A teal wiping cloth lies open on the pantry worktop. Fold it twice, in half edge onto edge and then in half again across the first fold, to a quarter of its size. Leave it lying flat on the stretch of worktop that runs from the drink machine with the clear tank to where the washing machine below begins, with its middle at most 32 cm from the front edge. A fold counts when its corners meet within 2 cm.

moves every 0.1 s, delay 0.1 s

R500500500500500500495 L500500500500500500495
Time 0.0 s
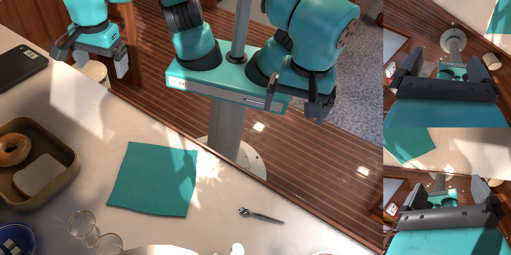C549 R452618399501600500406501533094 L558617364500600500406500534094

R501501495500495500500 L492501499500504500500
R504504488499488499495 L480504497499509501491
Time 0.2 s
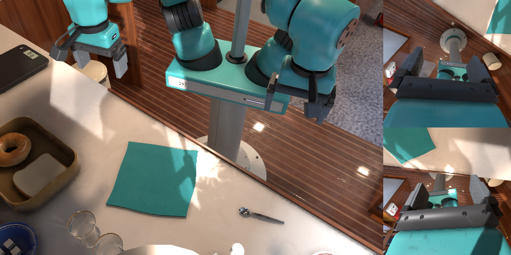C549 R452618398501600500405501531089 L557617364500600500407500536089

R505506483498484499500 L471507496499513502500
R505507482498482499495 L469507496499514502495
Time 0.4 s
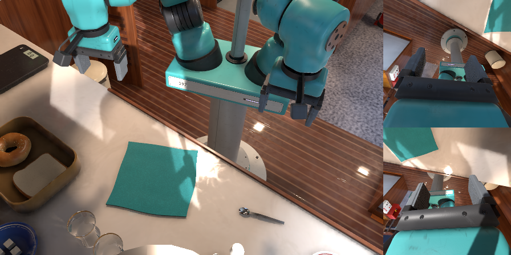C549 R453620395502600498402502519084 L551619363499600499410499544085

R505508482498481499500 L469508496499515502500
R506509482498481499496 L471509496499515502495
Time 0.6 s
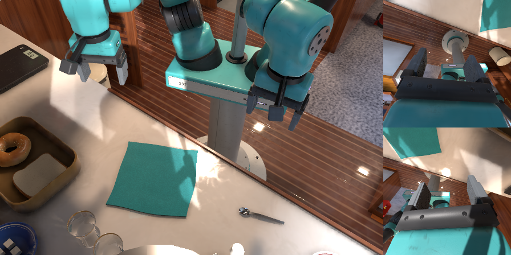C549 R454622391503600497400503505079 L544620362497600499416498554080

R505510483498481498500 L472510496499515502500
R505511484498482498495 L473511496499515503495
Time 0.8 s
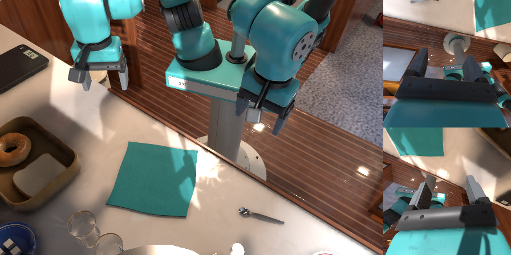C549 R456624387504600496401504490075 L538622361496600499423498563075

R504511485498481499500 L474512497498515503500
R504512485498481499495 L475512497498515502495
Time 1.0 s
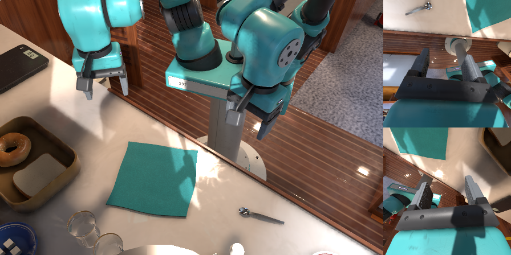C549 R457626384506600496403505476070 L532625360493600498431497572070

R504513485497482499500 L476513497499515502500
R504514486498482499495 L477514496499514502495
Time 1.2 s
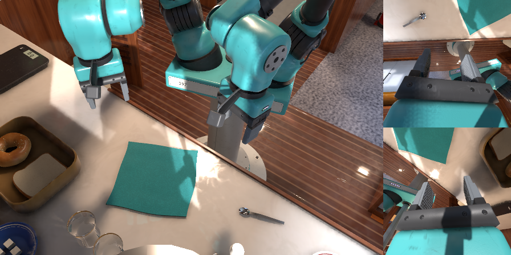C549 R458629380507600495407505463065 L527628360492600498439497579065

R504514487498481499500 L478515497499514502500
R503515487498481498496 L479516497499515502496
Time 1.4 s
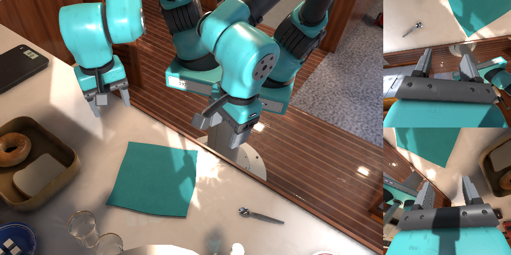C549 R458632377509599494414505450060 L522631359491600498448496585059

R503515489498482498500 L481517498499515502500
R503517489498481499500 L481518497498515503500
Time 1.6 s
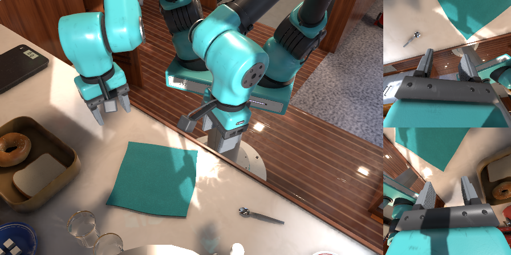C549 R459636375511599494422505438056 L518635358489599499458496591055

R503517489498481499500 L482518498498515503500
R503519490498481499500 L483519498499514502500
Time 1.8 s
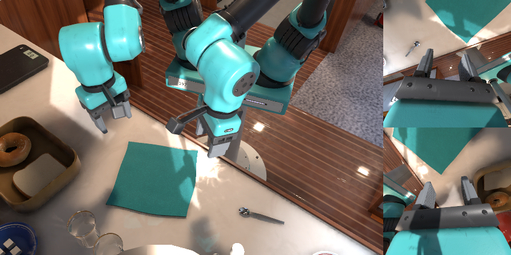C549 R460639372512599495432505427056 L514639358487599499469497595055

R502520491498482499500 L484520498499514502500
R502521491498482499500 L485521498499515502500
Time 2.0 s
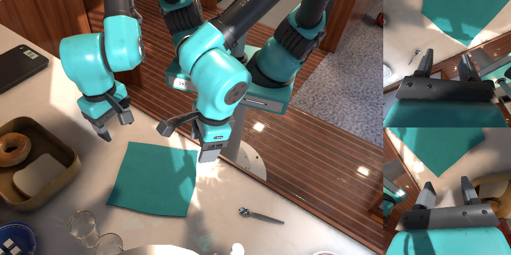C549 R460644370514599495442504418056 L510643357485599500479497598055

R502521491498481498500 L486522498499515502500
R502521492498481498500 L488522498499514502500
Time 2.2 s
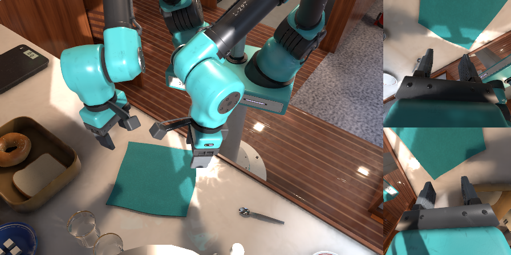C549 R461648368516599496455503411056 L507648357484599501491498600055

R501522493498482499500 L489523498498514502500
R501524494498482499500 L489525498499515502500
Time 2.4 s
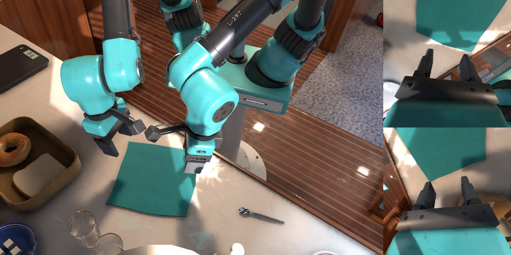C549 R461653367517598496468502405056 L505653356483598501502499600055

R501524495498485499500 L490525499499513502500
R501525495498489499500 L492526498499508501500
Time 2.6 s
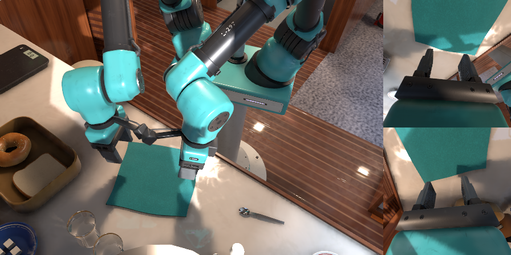C549 R461659366519598497479501402056 L503658356482598503512499599055

R500518496499494500500 L495519499499504501500
R500509498 L497509499
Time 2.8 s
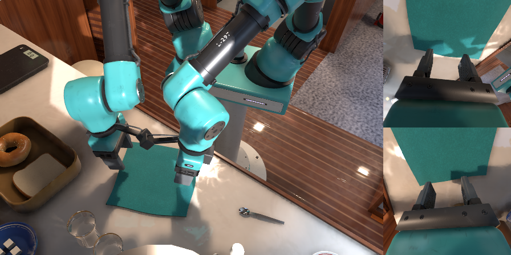C549 R461663365519598497484500401056 L501663356481598503515500599055

hold
L500500500
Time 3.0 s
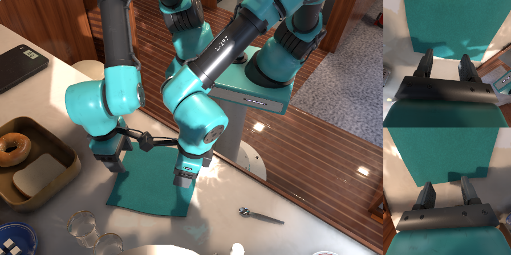C549 R461663365519598497484500401056 L501663356481598503515500599055

hold
R501505499 L502506501
R503513498500501500500 L504514501500501500500
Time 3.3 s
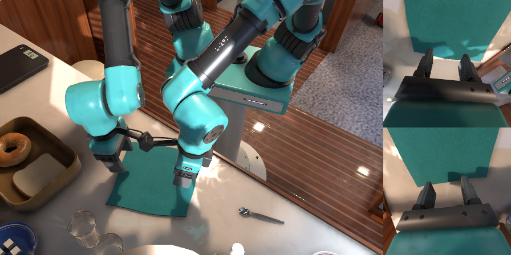C549 R461664365519598497484500401056 L501663356481598503515500599055

R503519497 L505519501501502499500
R503519497500501499500 L505520501
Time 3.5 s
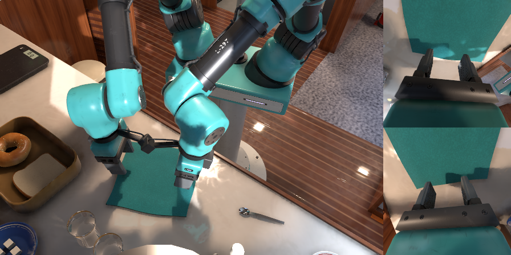C549 R462667364519598497484500401056 L502667356481598503517500599055

R503516498 L502517501
R503513499500501500500 L500513501
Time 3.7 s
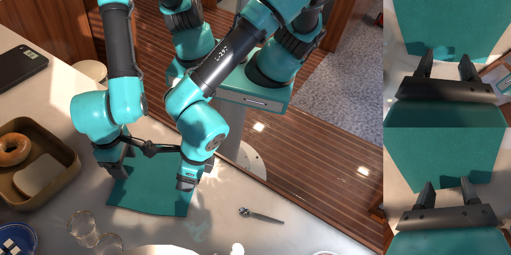C549 R463671364519598497483500401056 L503671356482598504517499599055

R502509500 L499509501
R501506500 L499506500
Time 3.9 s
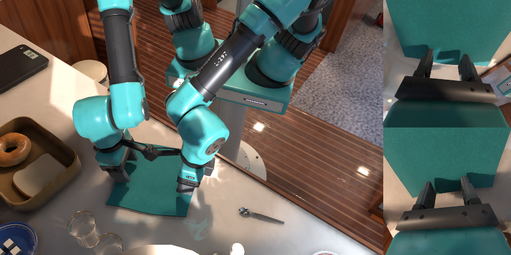C549 R463674363519598497482500402056 L503674357482598504517499598055

R500504500 L499503500
R500503500 L500502500
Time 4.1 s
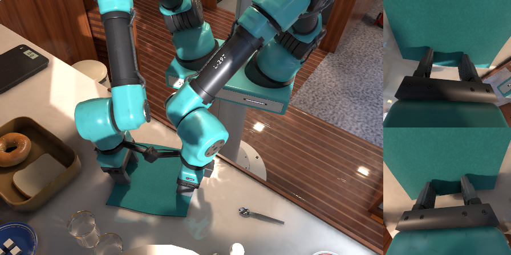C549 R463675363519598497482500402056 L503675357482598504517499599055

R501503500 L500502500
R501503500
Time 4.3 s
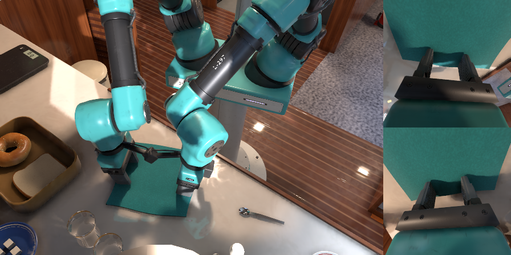C549 R463675363519598497482500402056 L503675357482598504517499599055

R501503500 L499502500
hold
hold
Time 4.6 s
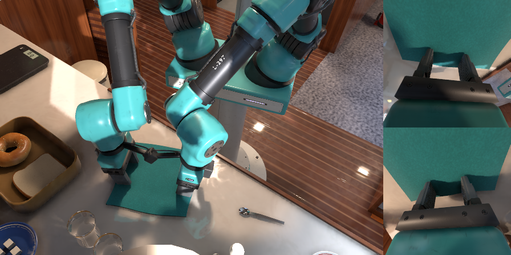C549 R463675363519598497482500402056 L503675357482598504517499599055

R500503500500500500460 L500503500500500501460
R500503500500500500490 L500503500500500501490
R501503500500500499490 L500502500500500500490
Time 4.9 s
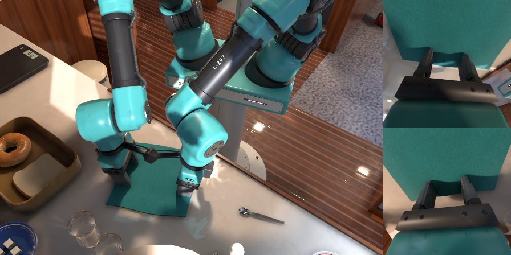C549 R463675363518598496482500402049 L503675357481598504517500599049

R501503500500500499490 L499502500500500500490
R501503501501500500490 L499503500500500500490
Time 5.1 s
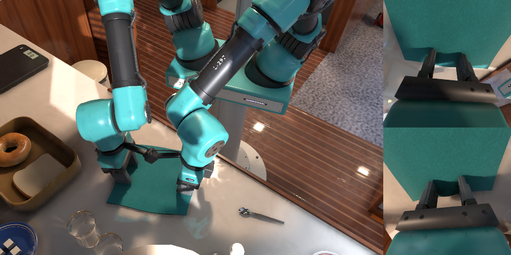C549 R463675363519598496482499402040 L503675357482598504517500599040

R500503501501499500490 L500503500500500500490
R500503501500500499490 L500502500500500500490
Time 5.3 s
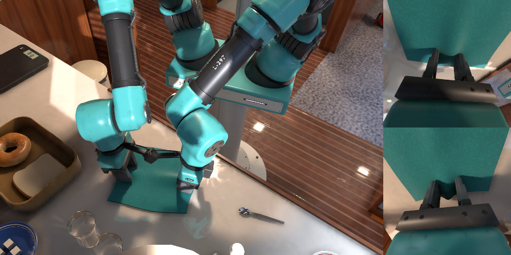C549 R464675363518598497482500402031 L503675356482598503517500599031

R500503500500500499490 L500503500500500500490
R501503500500500500490 L500503500500500500490
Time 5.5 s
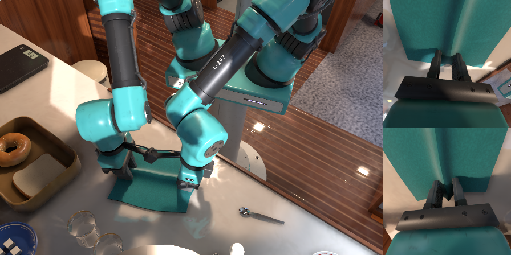C549 R463675363519598496482500402021 L503675357482598503517500599022

R501503500501500500491 L500502500500500500491
R500503501501500500492 L500502500500500500492
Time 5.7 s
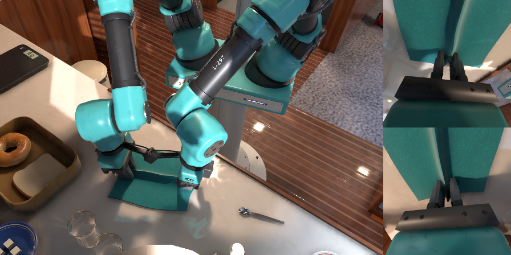C549 R464675363519598496482500402011 L503675357482598503517500599012

L500503500
hold
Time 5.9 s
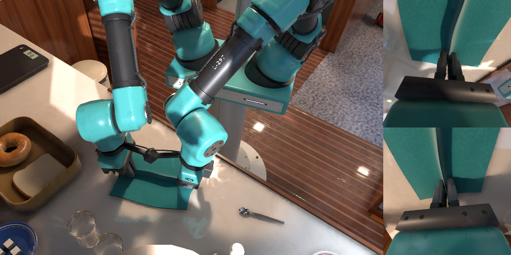C549 R464675363519598497482500402007 L502675357482598503517500599008

hold
R500504500
hold
R500503501
hold
L501502500
hold
L500503500500500500495
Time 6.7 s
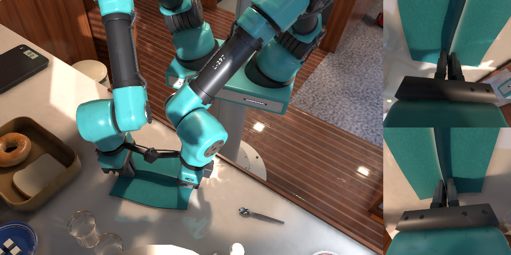C549 R464675363519598497482500402007 L503675357482598503517500599008

hold
hold
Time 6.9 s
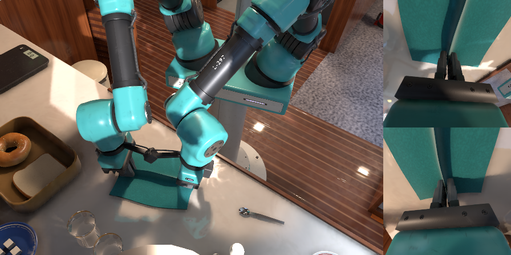C549 R464675363519598497482500402007 L502675357482598503517500599005

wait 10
R500504500
hold
R500503501
hold
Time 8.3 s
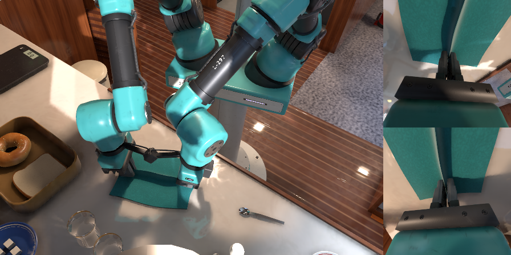C549 R464675363519598497482500402007 L502675357481598503517500599005

L501502500
hold
L500503500
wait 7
R500504500
hold
R500503500
hold
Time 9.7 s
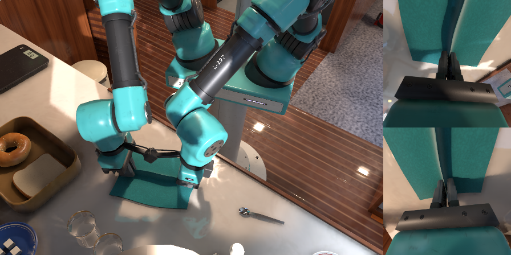C549 R464675363519598497482500402007 L503675357482598503517500599005

hold
R500502501 L501501500
R500500501 L501500500
R500499500 L500499500
L500498500
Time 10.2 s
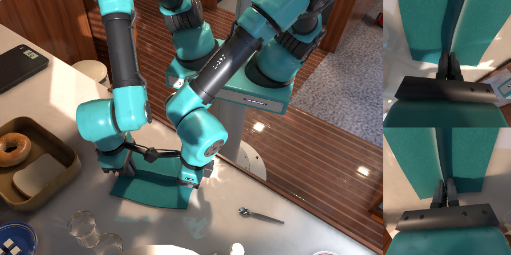C549 R464675363519598497482500402007 L502675357482598503517500599005

hold
hold
